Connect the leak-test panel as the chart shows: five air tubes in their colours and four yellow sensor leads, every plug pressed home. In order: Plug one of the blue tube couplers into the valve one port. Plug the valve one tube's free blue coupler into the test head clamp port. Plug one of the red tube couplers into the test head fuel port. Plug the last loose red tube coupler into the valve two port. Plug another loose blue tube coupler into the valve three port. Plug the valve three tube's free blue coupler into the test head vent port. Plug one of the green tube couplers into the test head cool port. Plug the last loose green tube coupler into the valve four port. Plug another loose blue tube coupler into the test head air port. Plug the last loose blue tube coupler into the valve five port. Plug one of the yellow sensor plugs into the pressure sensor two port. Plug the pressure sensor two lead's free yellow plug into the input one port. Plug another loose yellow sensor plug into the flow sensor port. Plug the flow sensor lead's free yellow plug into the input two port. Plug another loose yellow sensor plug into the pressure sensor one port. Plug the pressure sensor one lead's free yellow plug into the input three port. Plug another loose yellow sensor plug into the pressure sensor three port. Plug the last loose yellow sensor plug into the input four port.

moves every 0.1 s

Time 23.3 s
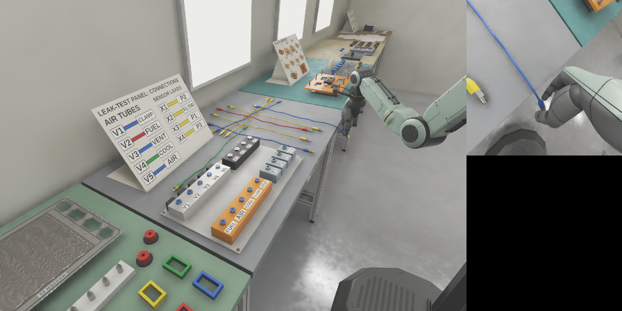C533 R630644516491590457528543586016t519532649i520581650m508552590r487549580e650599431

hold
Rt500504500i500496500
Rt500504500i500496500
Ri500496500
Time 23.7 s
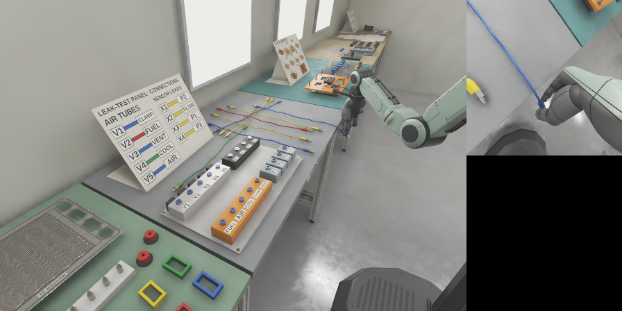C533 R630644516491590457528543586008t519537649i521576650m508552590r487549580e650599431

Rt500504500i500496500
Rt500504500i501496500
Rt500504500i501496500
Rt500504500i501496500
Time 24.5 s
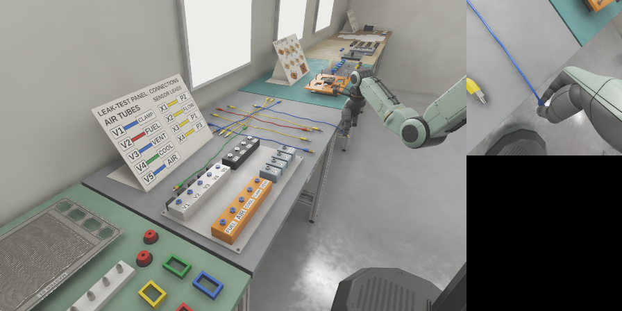C533 R630644516491590457528543586000t520543648i522570650m508552588r487549578e650599431

Rm500500496r500500496
Ri505475489m500500496r500500497
Rm500500496r500500497
Rm500500496r500500497
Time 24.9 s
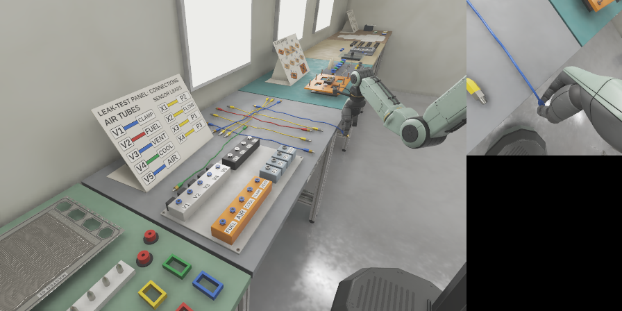C533 R630644516491590457528543586000t519544648i522569650m508552583r487549573e650599431

hold
Rm500500496r500501497
hold
Rm500500497r500501497
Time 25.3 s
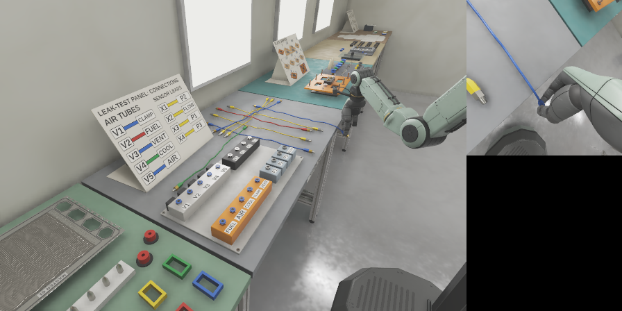C533 R630644516491590457528543586000t519544648i522569650m508552579r487550570e650599431

hold
Rm500501498r499501498
hold
R500497499
R502484497504498502500m500501499r500501500
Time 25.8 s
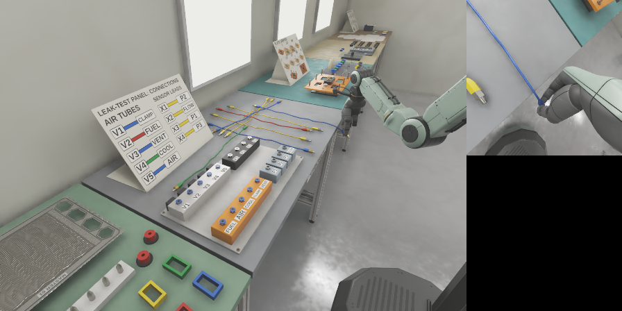C533 R630643515491590457528543586000t519544648i522569650m508553576r486551567e650599431

R505470495509495503500
R507459492512494505500
R508453491514493506500
R508450491515493507500
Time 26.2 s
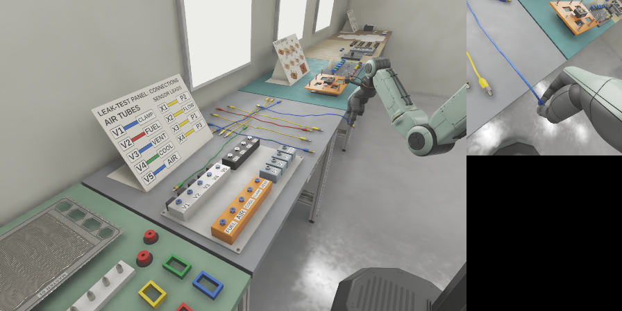C533 R632627513488596474518528594000t519544648i522569650m508554576r486552568e653603423

R507449491514493508500
R508448490514493508500
R510448490513493509500
R511449489512493511500
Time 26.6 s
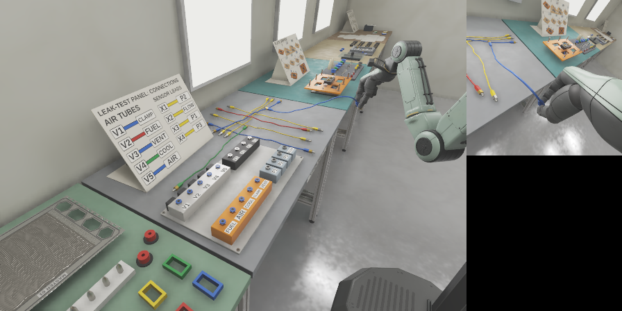C533 R636604510478597494506507600000t519544648i522569650m508554576r486552568e658605419

R511449489510492513500
R511450488508492515500
R511452488506492516500
R512453487504492517500
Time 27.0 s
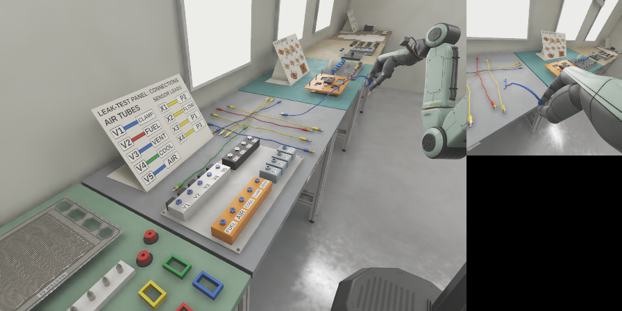C533 R639581504458591505494492600000t519544648i522569650m508554576r486552568e664604422

R512452487503492517500
R512452487502492517500
R512451487501492517500
R512451488500492518500
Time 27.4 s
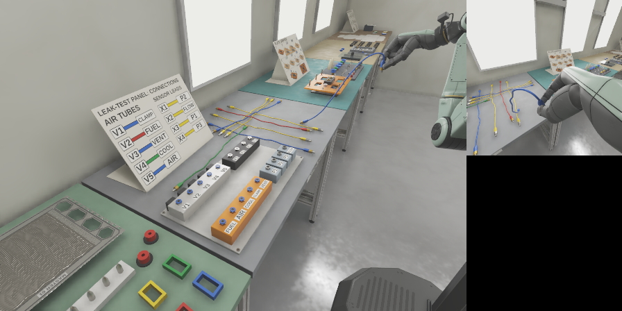C533 R644560498437578503486485598000t519544648i522569650m508554576r486552568e675599430

R512451488499492518500
R511453486498492518500
R507458484498492517500
R494479476498489512500
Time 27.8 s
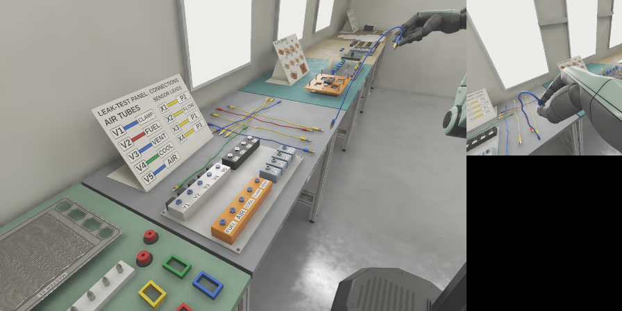C533 R647539492419559495479481596000t519544648i522569650m508554576r486552568e686594436

R479502468499484507500t505525490
R470515464501483505500
R469520463501483503500
R470522463501483502500
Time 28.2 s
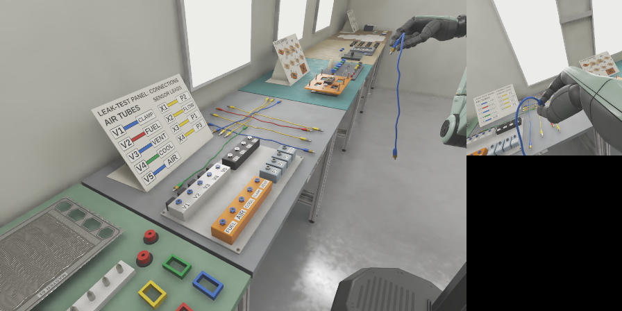C533 R635543476419553476459478588000t519544648i522569650m508554576r486552568e680599428

R470523463501483502500
R470523464501483502500
R469523464500483502500
R469523464500483502500
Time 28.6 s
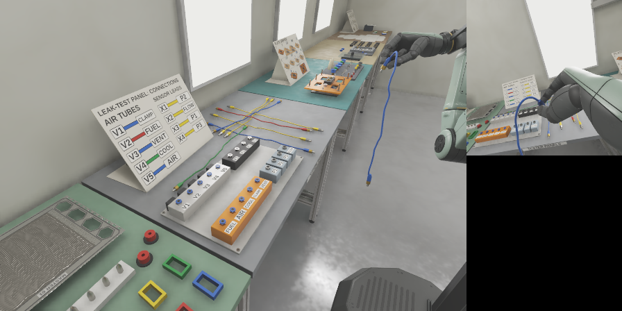C533 R624552461425552459441475577000t519544648i522569650m508554576r486552568e670605416

R469523464501483503500
R469522464500483503500
R471521465500484502500
R481514477500490501500
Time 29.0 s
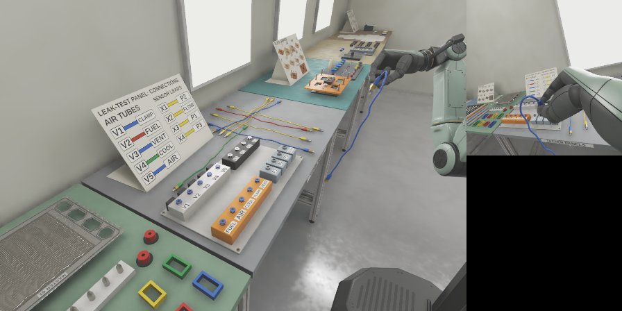C533 R608563443438550440423472557000t519544648i522569650m508554576r486552568e663609403

hold
hold
R501500501
hold
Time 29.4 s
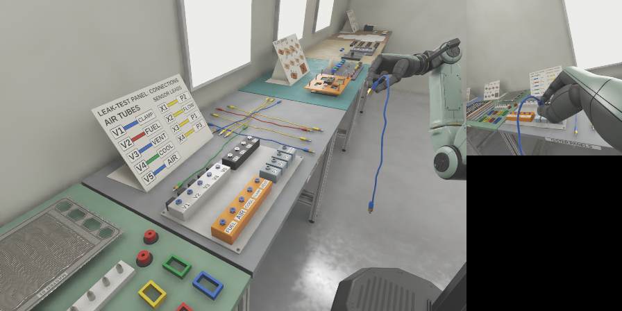C533 R607564441439550438421472555000t519544648i522569650m508554576r486552568e662609401

R490506490500495501500
R477516475500488502500
R469521466500485502500
R468522463500485502500
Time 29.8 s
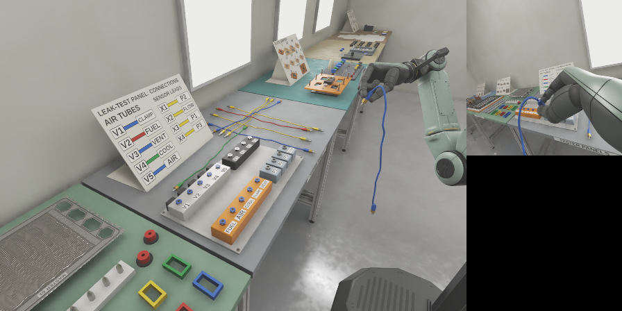C533 R599570431448549430414470542000t519544648i522569650m508554576r486552568e660610395

R468520463500486500500
R467517464500488499500
R466513465501491497500t506525490
R466509466501493495500
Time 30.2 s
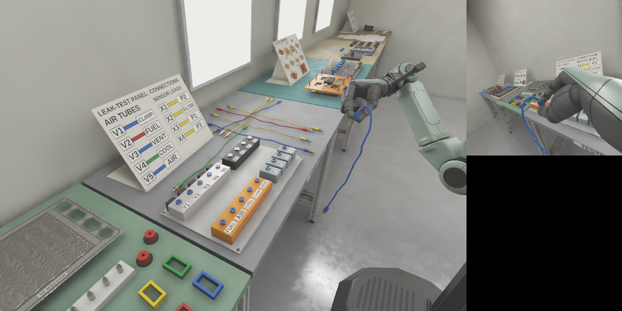C533 R584578415464550421407472525000t519544648i522569650m508554576r486552568e659610390

R465507466501495494500
R465507467502496494500
R465506467502496494500
R465506467501496493500
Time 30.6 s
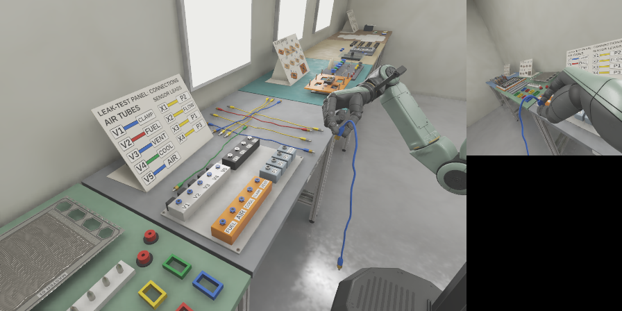C533 R571581402475554419403480516000t520544648i522569650m508554576r486552568e656610391

R464506466501496493500
R463506465501496493500
R461507463501496493500
R457507467500497493500
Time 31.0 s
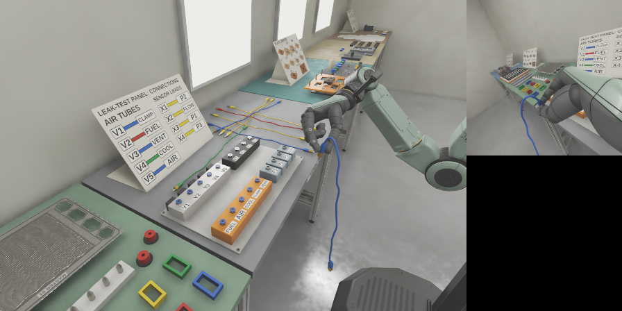C533 R552585385490557418401493507000t520544648i522569650m508554576r486552568e647609395

R454506475500497494500
R450505489500498496500
R447503503500499497500
R447502514
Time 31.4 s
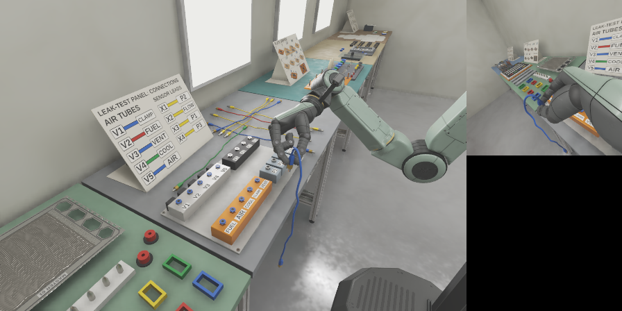C533 R534587379498557418400500502000t520544648i522569650m508554576r486552568e629604400

R449502520
R450502523
R451502524
R451504524501502500500
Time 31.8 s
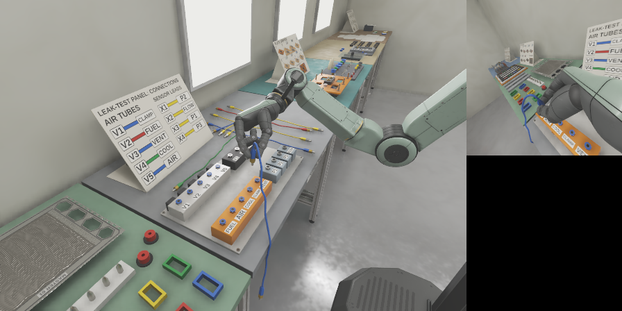C533 R509589389500557418400501501000t520544648i522569650m508554576r486552568e612595407

R451506522502503500500
R451509518503505500500
R451514515504508499500
R453519510505510498500
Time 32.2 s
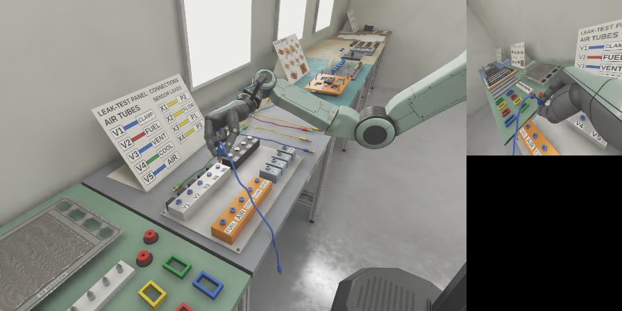C533 R487594398496559419400503507000t520544648i522569650m508554576r486552568e597584412

R455523506506512497500
R458524503506513496500
R461523503505512496500
R470517502504509498500
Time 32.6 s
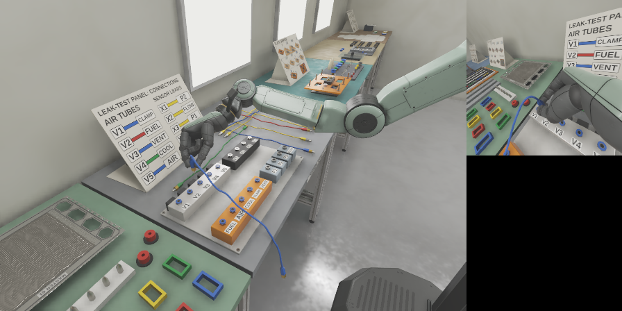C533 R471603399489564424402508521000t520544648i522569650m508554576r486552568e587574411

R481510503503506499500
R491505502502504500500
hold
R500500500501501500500
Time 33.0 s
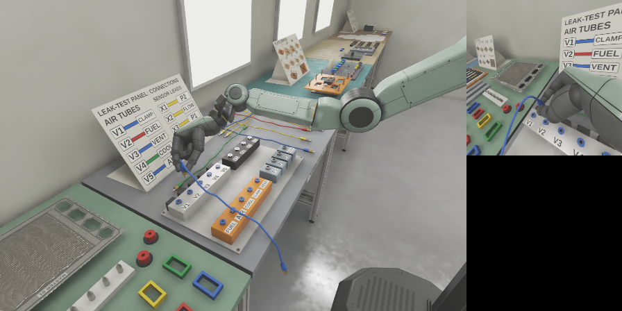C533 R463608400485567427404509528000t520544648i522569650m508554576r486552568e584571410

hold
hold
hold
hold
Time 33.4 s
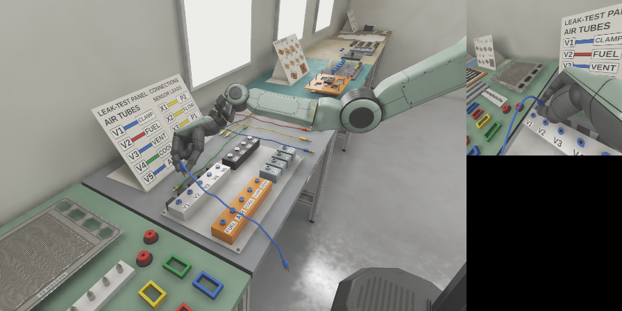C533 R463608400485567427404509528000t520544648i522569650m508554576r486552568e584571410

hold
hold
hold
hold
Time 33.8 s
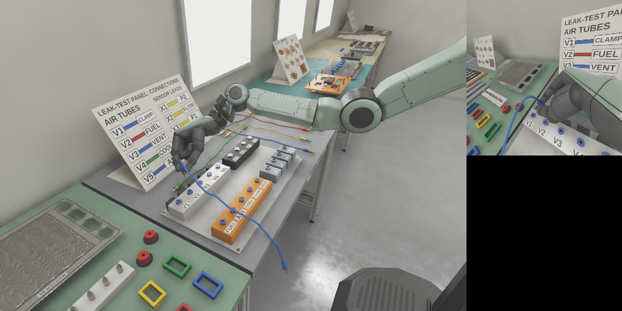C533 R463608400485567427404509528000t520544648i522569650m508554576r486552568e584571410

hold
hold
hold
R497504487494501502500
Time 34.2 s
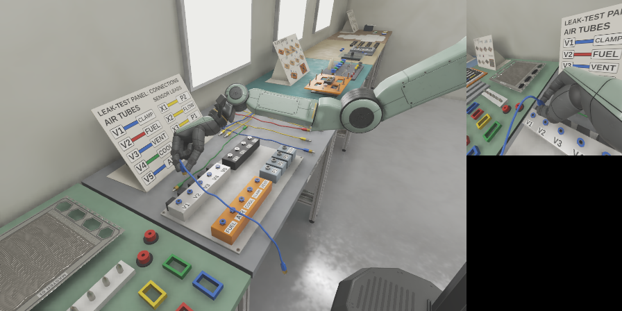C533 R463608400485567427404509528000t520544648i522569650m508554576r486552568e584571410

R494509475489501504500
R495514472489501505500
R496515477490501505500
R498518487
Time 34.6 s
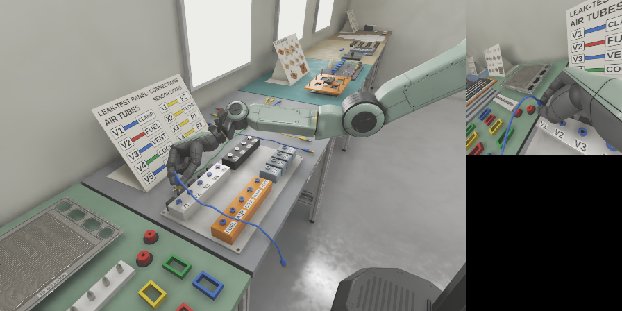C533 R461612390480555419404507528000t520544648i522569650m508554576r486552568e584572407

R499517496498501501500
R500511499
hold
hold
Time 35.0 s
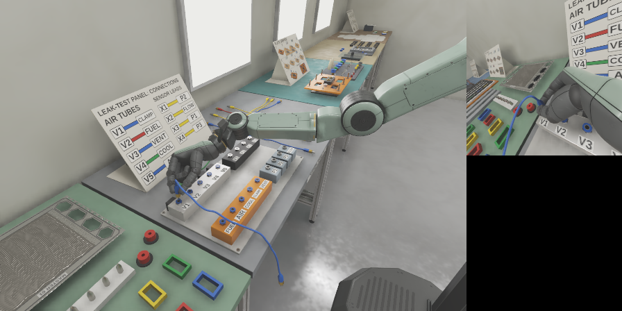C533 R460617388479552417404506528000t520544648i522569650m508554576r486552568e583571407

hold
hold
R499500500
R499501499
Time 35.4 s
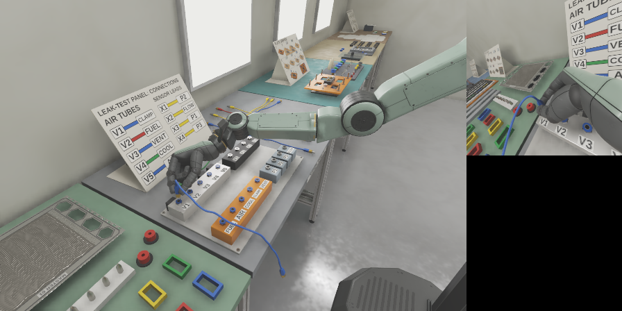C533 R460617388479552417404506529000t520544648i522569650m508554576r486552568e583571407

R499502499
R500504500
R500505501
R500505501
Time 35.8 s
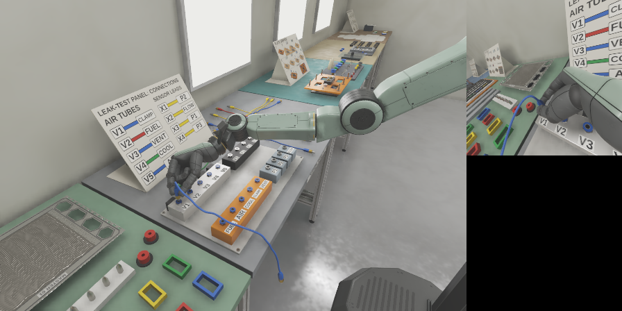C533 R460619388479552417404506528000t520544648i522569650m508554576r486552568e582570407

R500505500
R500506500
R500506500
R500507500
